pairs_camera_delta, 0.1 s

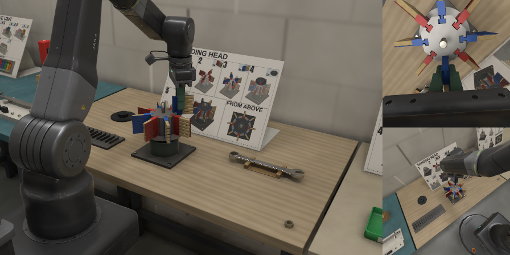R -34 -70 1197, -1 91 42, -23 -41 88, 11. Base. Camera 603, 1 -91 -42

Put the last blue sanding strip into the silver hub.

position x=+0 y=+4 z=+3 grip=-11 | base forward=+0 left=+0 turn_left=+0.0
